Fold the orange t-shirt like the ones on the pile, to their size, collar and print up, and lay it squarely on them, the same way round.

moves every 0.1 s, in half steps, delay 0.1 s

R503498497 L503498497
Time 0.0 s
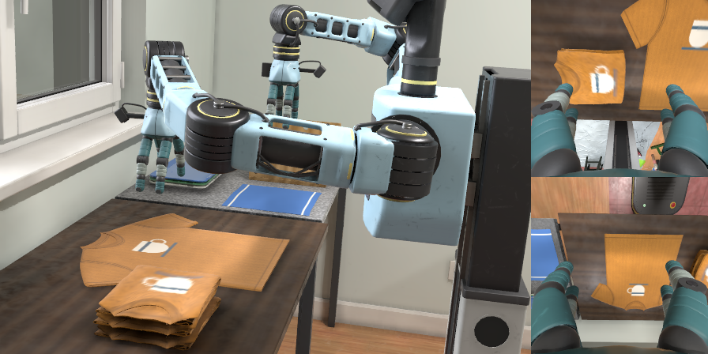C514 R514569664500600500482500402112t519434631i519566631m481566631r481434631e585527688 L456587584500600500518500598112t519566631i519434631m481434631r481566631e486552516

B500500497
B500499488
B501499476
B501498464
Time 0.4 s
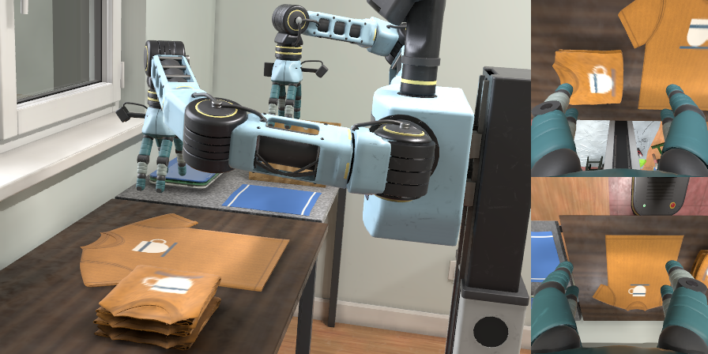C514 R516569665500600500480500402112t519434631i519566631m481566631r481434631e587527688 L457587586500600500520500598112t519566631i519434631m481434631r481566631e486552517

B501497453
L501500498 B501496443
B501496435
B501496428
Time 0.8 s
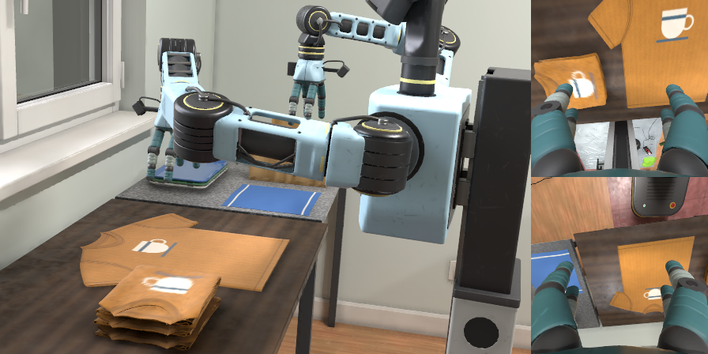C514 R531569676500600500466500406112t519434631i519566631m481566631r481434631e603527687 L461587606500600500534500594112t519566631i519434631m481434631r481566631e480552531

B501496423
B502495421
B502495420
B501495421
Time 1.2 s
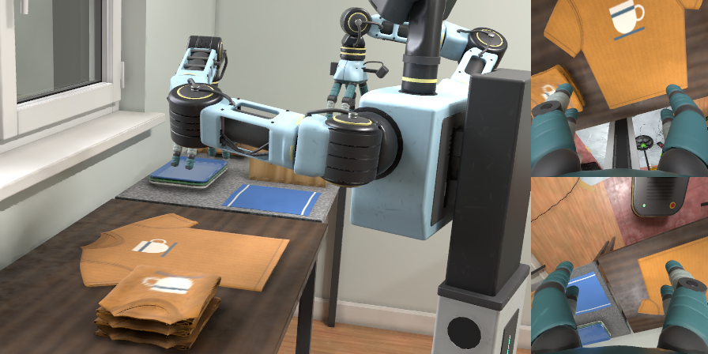C514 R557569686500600500446500416112t519434631i519566631m481566631r481434631e629527682 L473587634500600500554500584112t519566631i519434631m481434631r481566631e475552556

B501496424
B501496429
B501496436
B501497445
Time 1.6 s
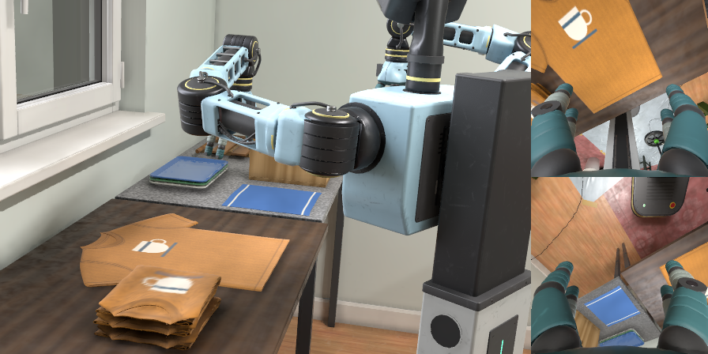C514 R583569691500600500429500430112t519434631i519566631m481566631r481434631e653527671 L490587658500600500571500570112t519566631i519434631m481434631r481566631e475552582

B501498455
B501498466
B501498478
B500499490
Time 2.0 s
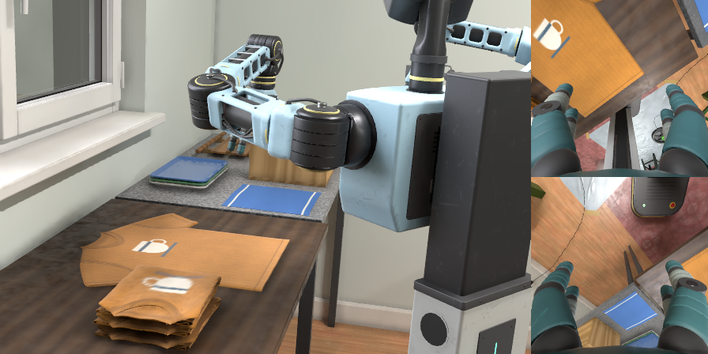C514 R598569691500600500421500439112t519434631i519566631m481566631r481434631e667527661 L502587670500600500579500561112t519566631i519434631m481434631r481566631e478552598

hold
hold
hold
hold
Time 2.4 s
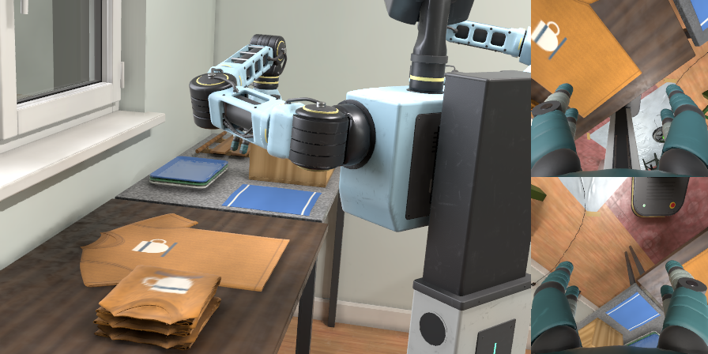C514 R600569691500600500420500440112t519434631i519566631m481566631r481434631e668527660 L503587670500600500580500560112t519566631i519434631m481434631r481566631e479552600

R501500498
hold
hold
hold
L487498491500498500500t500489500i500511500m500511500r500489500e494492492
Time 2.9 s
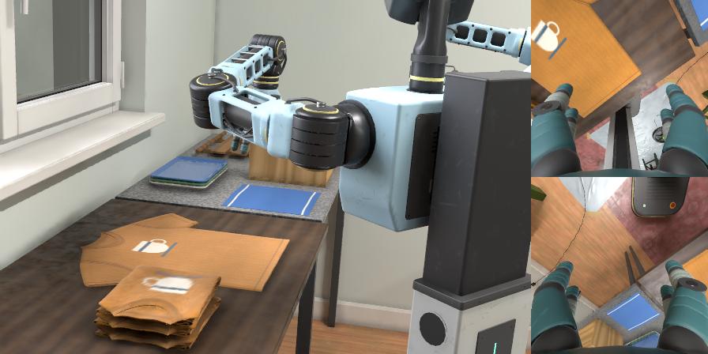C514 R600569691500600500420500440112t519434631i519566631m481566631r481434631e668527660 L503587670500600500580500560112t519566631i519434631m481434631r481566631e479552600

L470500485500496500500t500488500i500512500m500512500r500488500e483486480
L449500477500492500500t500489500i500511500m500511500r500488500e474490472
L432500468500488500500t500489499i500511499m500511499r500489499e466496463
L412502461500486500500t500489500i500511500m500511500r500489500
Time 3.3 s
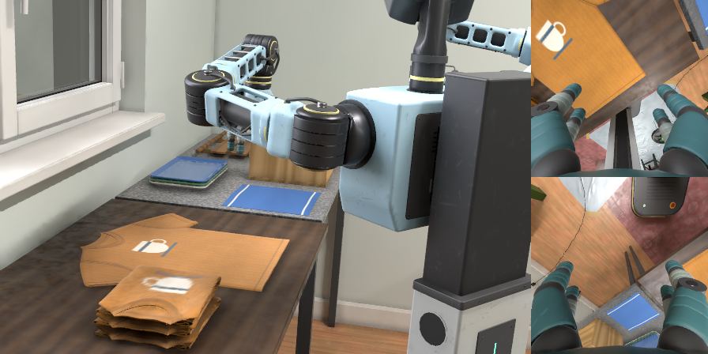C514 R600569691500600500420500440112t519434631i519566631m481566631r481434631e668527660 L497587668500600500578500563093t519554631i519445631m481445631r481554631e477550597

L397504457500482500500t500488500i500511500m500511500r500489500
L387510453500480500500t500488500i500512500m500512500r500488500
L384514451500480500500t500489500i500512500m500512500r500488500
L385520449500480500500t500495500r500495500
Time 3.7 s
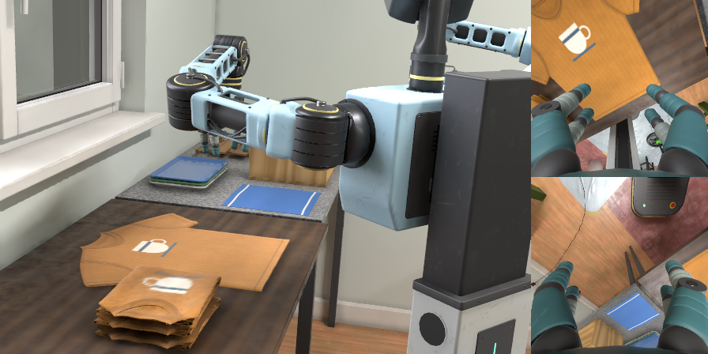C514 R600569691500600500420500440112t519434631i519566631m481566631r481434631e669527660 L480588661501600500571500571065t519539631i519458631m481458631r481542631e469551589

L387524451500478500500t500496500i500505500m500505500r500495500
L391528452499478502500t500497500i500504500m500504500r500496500
L394530454500478503500t500490498i500512498m500512498r500486498
L402536458500478503500t500497499i500505499m500505499r500496499
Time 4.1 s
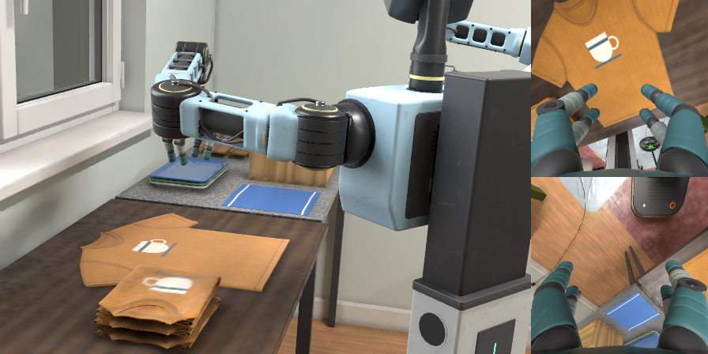C514 R600569691500600500420500440112t519434631i519566631m481566631r481434631e669527660 L460592653501600500561500579052t519534631i519465631m481465631r481535631e464553579

L408542460500478500500t500502500i500499500m500499500r500501500
L413544463500478500500
L418546464499478502500
L424548469500478503500
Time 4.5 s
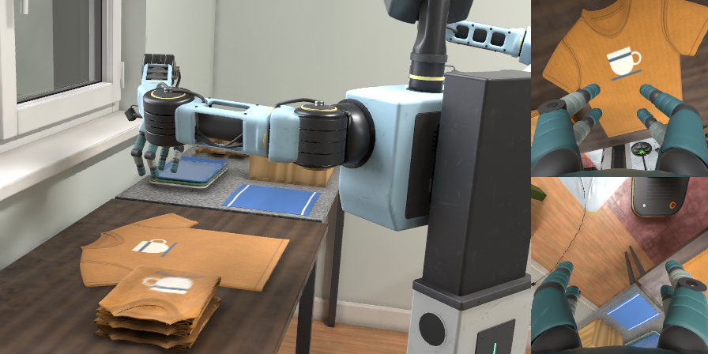C514 R599569691500600500420500440112t519434631i519566631m481566631r481434631e669527660 L444600647501600500550500587050t519533631i519467631m481467631r481533631e461556573

L427550472500478503500
L430552471502478501500
L429552469502478501500
L434558470502478501500
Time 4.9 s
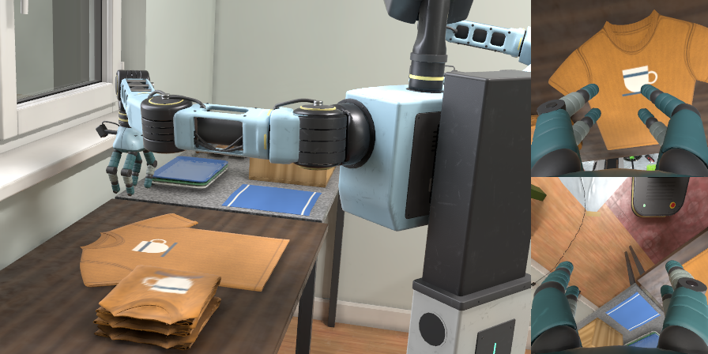C514 R599569691500600500420500440112t519434631i519566631m481566631r481434631e669527660 L431609642501600500538500593052t519534631i519466631m481466631r481534631e461559571

L440562472500478503500
L450568476500482503500
L459570478500484503500
L469572484502488501500
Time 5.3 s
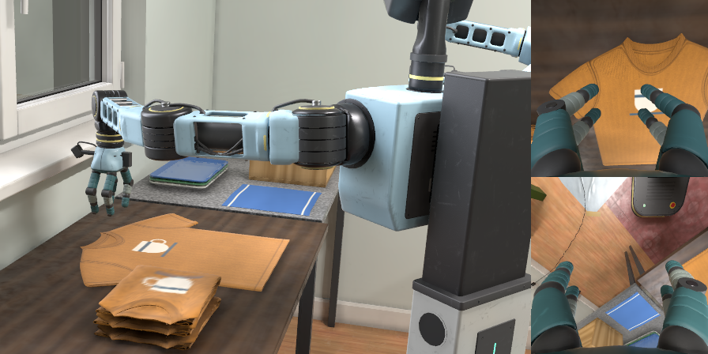C514 R599569691500600500420500440112t519434631i519566631m481566631r481434631e669527660 L420620637501600500526500597052t519534631i519466631m481466631r481534631e461563572

L476570488502492501500
L484560491
L488546495502496501500
L493528496
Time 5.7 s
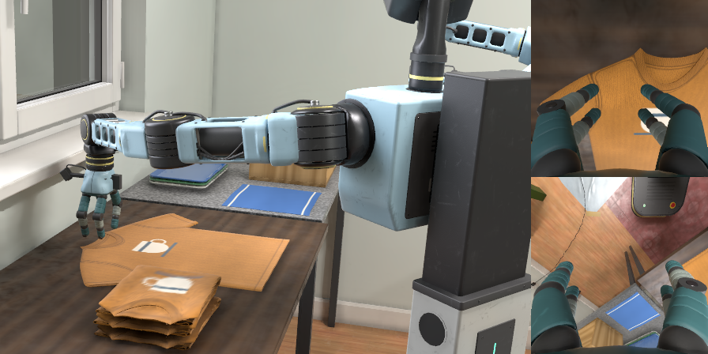C514 R599569691500600500420500440112t519434631i519566631m481566631r481434631e669527660 L416632635501600500521500598052t519534631i519466631m481466631r481534631e463567575

hold
L501502498499500502500
hold
hold
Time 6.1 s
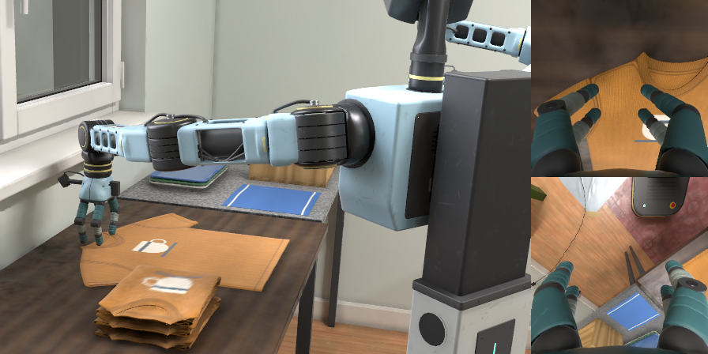C514 R599569691500600500420500440112t519434631i519566631m481566631r481434631e669527660 L415634635500600500520500598052t519534631i519466631m481466631r481534631e463569576

hold
R501502498499500502500
R502506501498504506500
R498516506494506513500
R492526509490510521500
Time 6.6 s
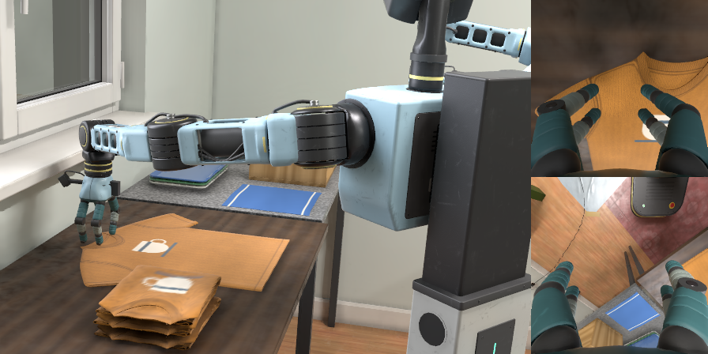C514 R599570691499600499420499440112t519434631i519566631m481566631r481434631e669528660 L415634635500600500520500598052t519534631i519466631m481466631r481534631e464569577

R485538511487510528500
R472548511481512534500
R455558506477510539500e505596528
R432566497473506540500e492608538
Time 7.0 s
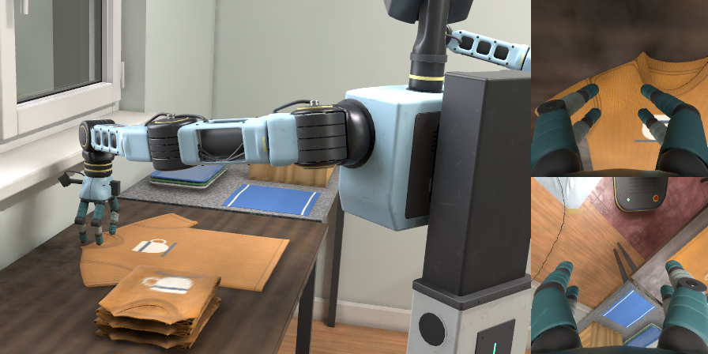C514 R596576693483598492418482446112t519434631i519566631m481566631r481434631e672539663 L415634635500600500520500598052t519534631i519466631m481466631r481534631e464569577

R404568486471502543500e472622548
R377568471468496541500e449628556
R355564460466490537500e420624563
R340562447468484528500e392616565
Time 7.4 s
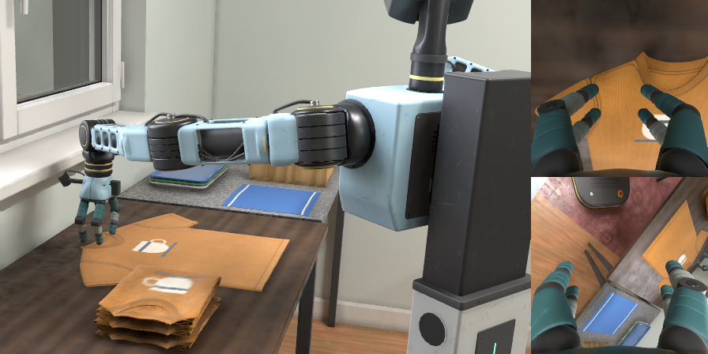C514 R581587691460588475425453454112t519434631i519566631m481566631r481434631e668560670 L415634635500600500520500598052t519534631i519466631m481466631r481534631e464569576

R330560431470478519500e366604561
R324558410477472509500e343584555 L501500496
R321552386483466501500e323560546
R326546362494460495500e311536533
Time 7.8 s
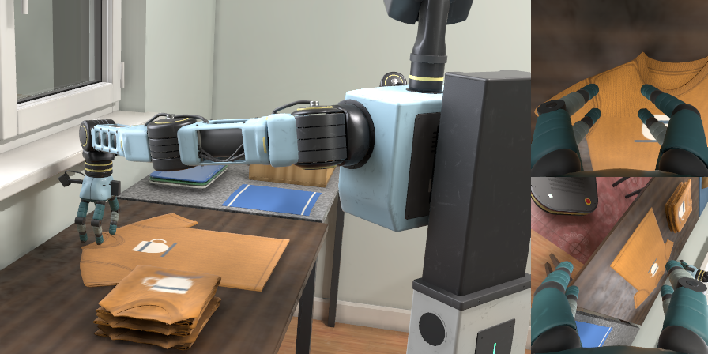C514 R552598680454576454437436456112t519434631i519566631m481566631r481434631e647578681 L415634635500600500520500598052t519534631i519466631m481466631r481534631e463569576

R337544342505456488500e304512517
R358542331517454486500e304490498
R380542329529454485500e311470481
R405546337539456486500e323456464
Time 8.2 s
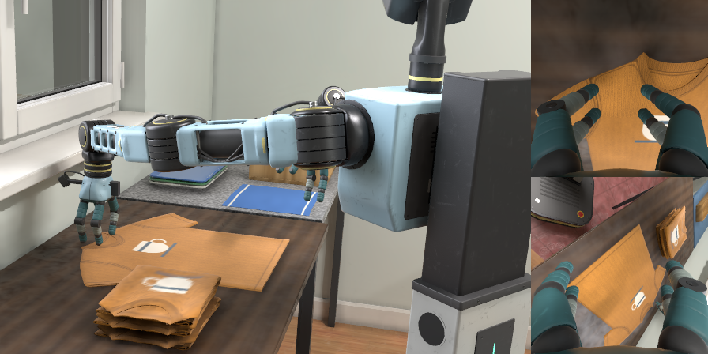C514 R523606655473578444447439441112t519434631i519566631m481566631r481434631e613582685 L415634635500600500520500598052t519534631i519466631m481466631r481534631e463569576

R429548352546460487500e342446451
R449550375550464490500e361444441
R464548398553468493500e382442435
R474546423551470496500e403446435
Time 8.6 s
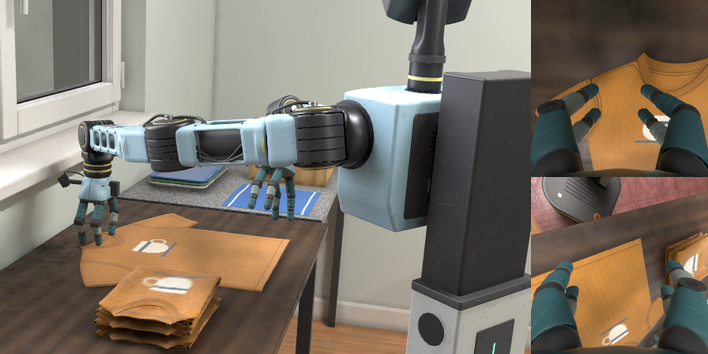C514 R509615629494592460460461417112t519434631i519566631m481566631r481434631e584574678 L414634635500600500520500598052t519534631i519466631m481466631r481534631e463569576

R480540443548476499500e420450437
R487532460541480501500e436456443
R489524472536484502500e452464451
R494516482526488501500
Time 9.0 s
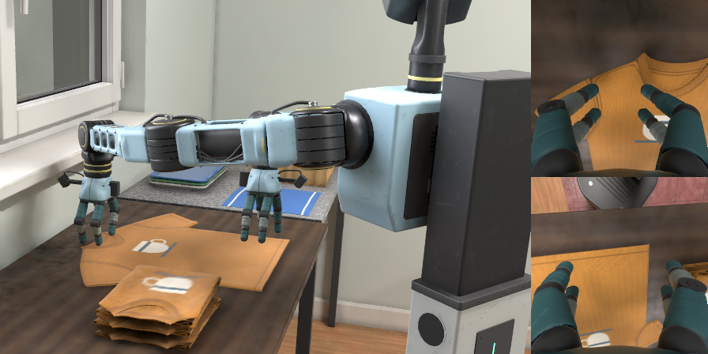C514 R505623618501599488474488404112t519434631i519566631m481566631r481434631e569565667 L415634635500600500520500598052t519534631i519466631m481466631r481534631e463569576

R497510492514494502500
hold
R503500500502500501500
hold
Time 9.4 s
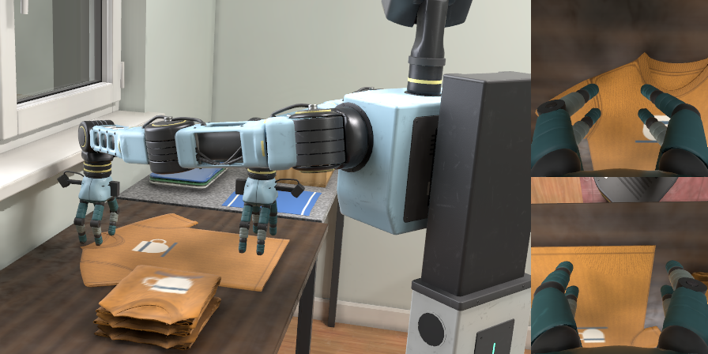C514 R504626616500600499479500402112t519434631i519566631m481566631r481434631e565562662 L415634635500600500520500598052t519534631i519466631m481466631r481534631e463569576

hold
hold
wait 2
R506498500
hold
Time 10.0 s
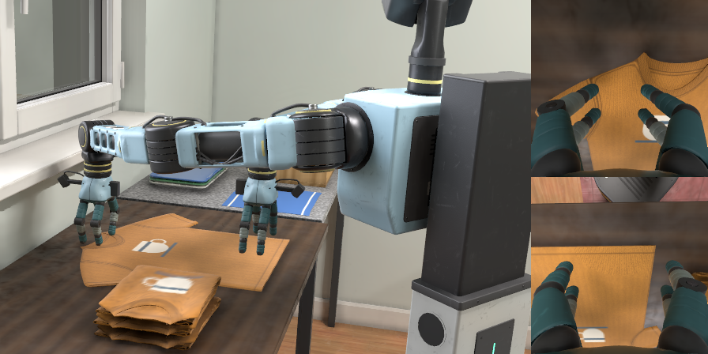C514 R504626616500600500479500402112t519434631i519566631m481566631r481434631e564562662 L415634635500600500520500598052t519534631i519466631m481466631r481534631e463569576

hold
hold
R503506500t500507500i500493500m500493500r500507500 L504500498
R503514500t500512500i500488500m500488500r500512500 L505504497
R501524498t500512500 L508510494
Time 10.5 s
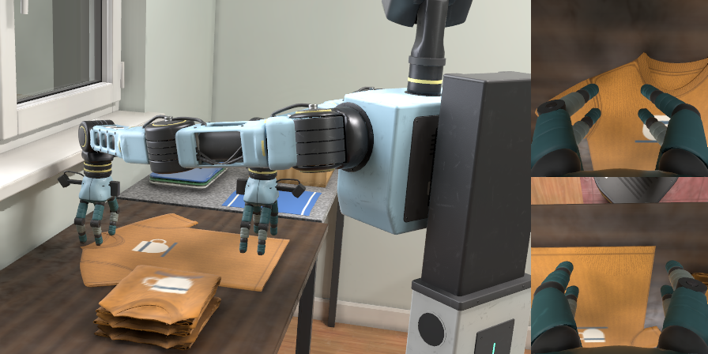C514 R504626616500600500479500402112t519435631i519565631m481565631r481435631e565562662 L415634635500600500520500598052t519534631i519466631m481466631r481534631e463569576

R500530500t500511500i500489500m500489500r500511500 L509514492
R502536501t500511500i500489500m500489500r500511500 L509516492
R503538500t500511500i500489500m500489500r500511500 L507516492
R503538500502500501500t500511500i500489500m500489500r500511500 L504516495
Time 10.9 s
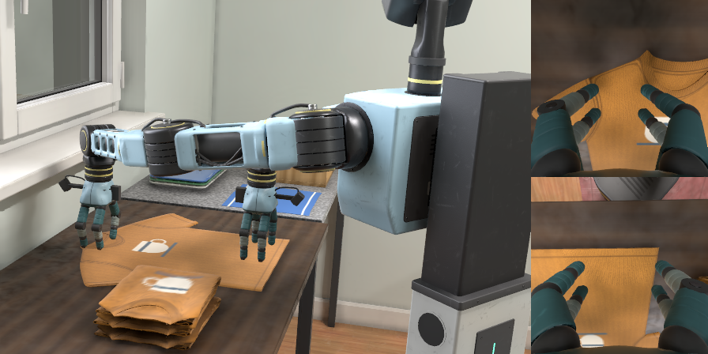C514 R504631616501600500479500402084t519451631i519551631m481551631r481449632e564564662 L415637634500600500520500598052t519534631i519466631m481466631r481534631e463571574

R501538498t500511500i500489500m500489500r500511500 L504516498
R500536500t500504500i500489500m500489500r500511500 L505516497
R500534500t500505500i500496500m500496500r500504500 L508514497
R500528500i500495500m500495500r500504500 L507510495
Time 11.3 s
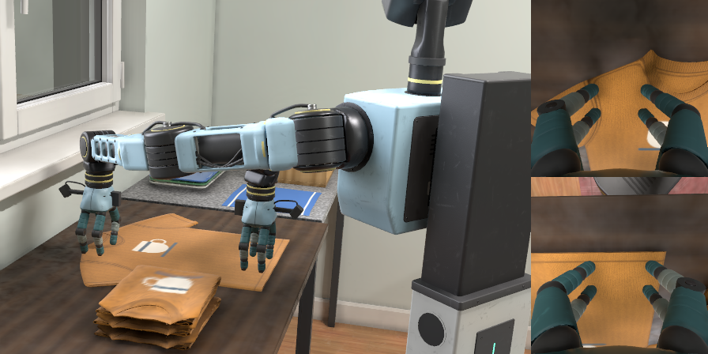C514 R504638616500600500479500402059t519463631i519539632m481539632r481461632e564567660 L416640634500600500520500598052t519534631i519466631m481466631r481534631e463572574

R501522498t500508499i500491499m500491499r500509499 L507508495
Rt500502500i500498500m500498500r500502500
R503506500
Rr500498500
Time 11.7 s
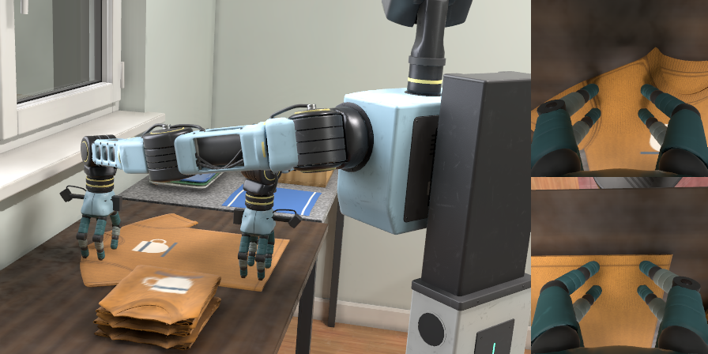C514 R503642616500600500479500402047t519468631i519532631m481532631r481468631e564570660 L416642633500600500520500598052t519534631i519466631m481466631r481534631e463573573

hold
R503498500
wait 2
L506496500
L507494498
hold
